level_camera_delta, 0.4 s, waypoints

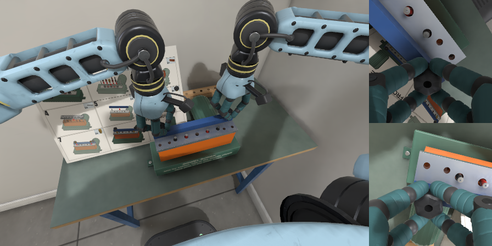R 121 333 301, 0 100 0, -86 0 -50, 0, tips 18 -9 131, 19 7 129, -19 7 130, -19 -9 130. L -67 332 244, 0 100 0, -40 0 -92, 1, tips 18 6 130, 19 -11 130, -19 -11 130, -19 8 130. Base. Head -17 52. Camera 1295, 0 79 61, 100 0 0

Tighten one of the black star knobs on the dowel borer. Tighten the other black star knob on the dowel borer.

R500500498499431500511t501492500i500507501m500508500r500492500 L500501499500431500510t501508501i500493500m500493500r500506500 B500500500 E501500
